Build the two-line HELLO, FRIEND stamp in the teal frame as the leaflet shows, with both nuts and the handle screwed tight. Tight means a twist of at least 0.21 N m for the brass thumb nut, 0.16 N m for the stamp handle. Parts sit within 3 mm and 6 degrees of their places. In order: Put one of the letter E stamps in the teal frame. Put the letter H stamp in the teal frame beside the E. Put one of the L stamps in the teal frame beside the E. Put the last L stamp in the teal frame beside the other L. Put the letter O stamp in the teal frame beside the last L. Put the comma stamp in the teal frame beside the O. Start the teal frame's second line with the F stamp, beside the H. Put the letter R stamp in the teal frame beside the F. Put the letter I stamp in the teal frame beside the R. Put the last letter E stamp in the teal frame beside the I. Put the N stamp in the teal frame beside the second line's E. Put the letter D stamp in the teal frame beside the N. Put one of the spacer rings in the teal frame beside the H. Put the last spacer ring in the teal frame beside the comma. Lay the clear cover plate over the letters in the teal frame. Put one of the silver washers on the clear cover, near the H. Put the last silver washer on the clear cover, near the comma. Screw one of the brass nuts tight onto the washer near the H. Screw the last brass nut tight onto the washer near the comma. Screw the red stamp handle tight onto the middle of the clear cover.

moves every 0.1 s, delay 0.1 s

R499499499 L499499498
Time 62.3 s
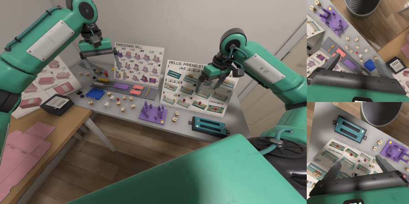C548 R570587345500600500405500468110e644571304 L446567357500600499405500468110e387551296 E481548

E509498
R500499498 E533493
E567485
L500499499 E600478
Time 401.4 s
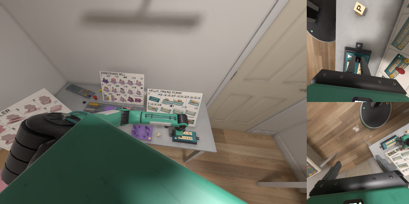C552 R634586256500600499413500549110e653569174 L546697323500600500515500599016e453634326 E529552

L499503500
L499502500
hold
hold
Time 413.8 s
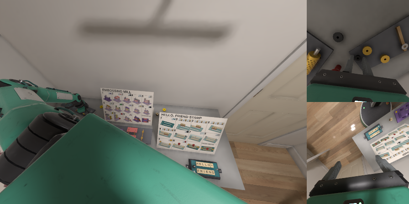C552 R634586257500600499413500549110e654569174 L353702373500600500460500592026e367574316 E529552

L500502499
L501501499
hold
L500500499
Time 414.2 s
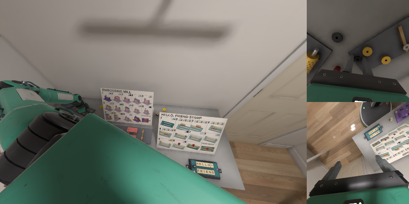C552 R634586257500600499413500549110e654569174 L353703374500600500460500592026e367576317 E529552

hold
hold
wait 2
L500500499500500500474
hold
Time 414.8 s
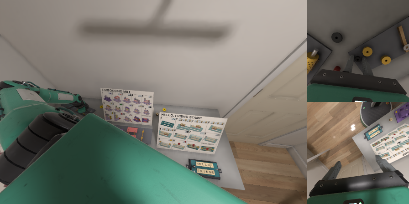C552 R634586257500600499413500549110e654569174 L353703374500600500460500592025e367576317 E529552

hold
hold
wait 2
L500491498
L500481498
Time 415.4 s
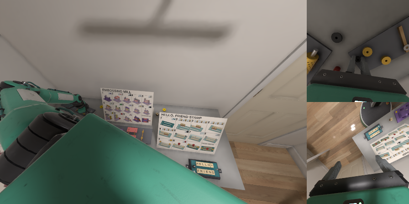C552 R634586257500600499413500549110e654569174 L353703374500600500460500592016e367576317 E529552

L500471498
L501464498500501500500
L501456496500503500500
L502452494500506500500
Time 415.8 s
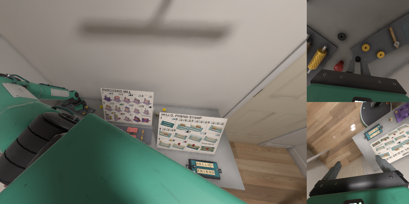C552 R634586257500600499413500549110e654569174 L354691373499600500461499592016e364566315 E529552

L503450492500507500500
L503451491500508499500
L502457493500507499500
L501464495500506499500
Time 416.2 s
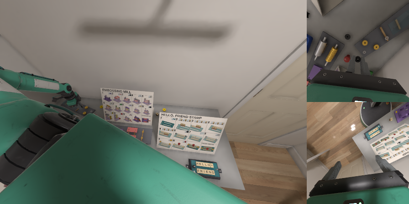C552 R634586257500600499413500549110e654570174 L354670370499600501471499596016e362547311 E529552

L501474496500504500500
L501482496500503500500
L501490497
hold
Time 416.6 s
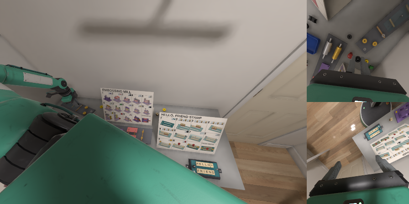C552 R634586257500600499413500549110e654570174 L355661369500600501477499597016e361537307 E529552

hold
hold
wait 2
B496495500
B488485500
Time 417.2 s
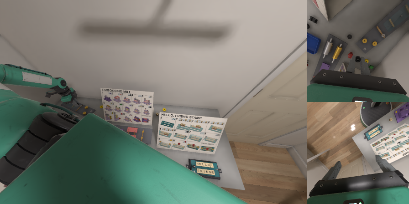C552 R634586257500600499413500549110e654569174 L355660369500600501477499597016e361536307 E529552

B479474501
L502494494 B471465501
B465458501
B461454501
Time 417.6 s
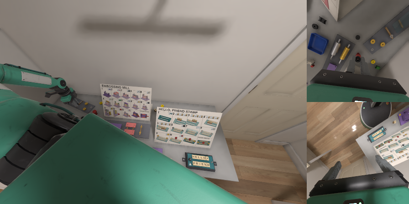C552 R635585255500600499413501549110e653568174 L355660368500600501477499597016e361535308 E529552

B460452502
B460452502
B463455502
B468461501
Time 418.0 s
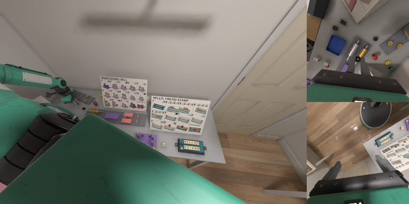C552 R634586257500600499413500549110e652570177 L355660369500600501477499597016e360536310 E529552

B474469501
B482478500
B491489500
hold
